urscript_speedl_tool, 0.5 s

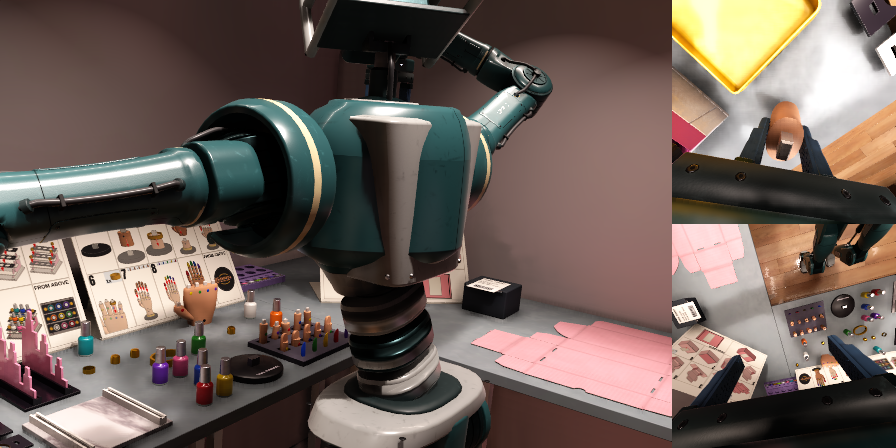R 107 29 1395, 0 100 0, -60 0 -80, 110. L -555 482 627, 0 100 0, 100 0 -3, 37. Base. Camera 527, 1 18 98, 100 -7 0

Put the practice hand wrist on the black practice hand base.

speedl(in_tool([0.000, 0.000, 0.000, 0.00, 0.00, 0.00]), a=5) # right
rq_move(0) # right
speedl(in_tool([0.058, 0.037, -0.122, 0.00, 0.00, 0.00]), a=5) # left
rq_move(196) # left
set_base([0.000, 0.000, 0.000])
